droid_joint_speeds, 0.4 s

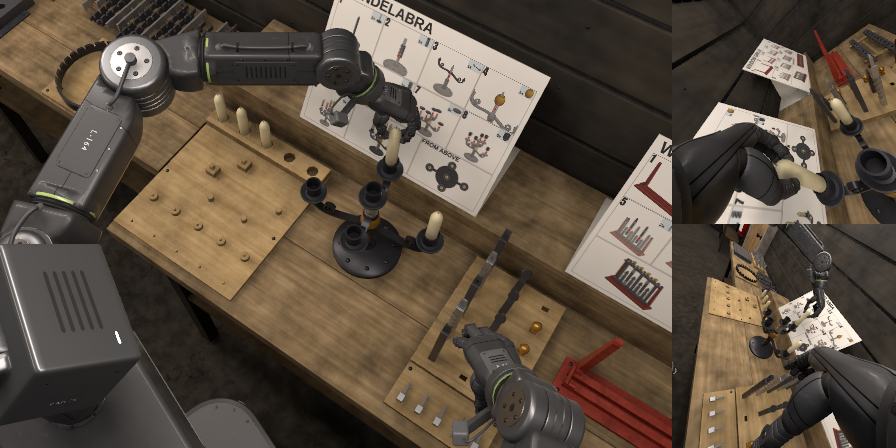R joints -40 118 44 110 130 -51 -35, 471 -226 324, 0 0 -100, 44 90 0, 81, tips 13 -10 103, 18 89 104, 3 89 105, -11 90 102, -24 88 86. L joints 103 38 -104 73 105 -49 -10, 660 166 283, 5 1 -100, -75 67 -3, 15, tips 13 -25 104, 20 -54 106, 5 -51 104, -9 -36 47, -18 -35 43. Torso joints 783. Base. Camera 188 -290 1190, 28 37 -89, 80 -59 1

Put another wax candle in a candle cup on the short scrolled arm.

[0.00, 0.00, 0.00, 0.00, 0.00, 0.00, 0.00, 0.00, 0.000, 0.000, 0.000, 0.000, 0.000, 0.000, 0.000, 0.000, 0.000, 0.000, 0.000, 0.000, 0.000, 0.000, 0.000, -0.04, 0.01, -0.01, 0.03, -0.04, 0.05, 0.02, 1.00, 0.000, 0.000, 0.000, 0.000, 0.000, 0.000, 0.000, 0.000, 0.000, 0.000, 0.000, 0.000, 0.000, 0.000, 0.000, 0.000, 0.000, 0.000, 0.000]
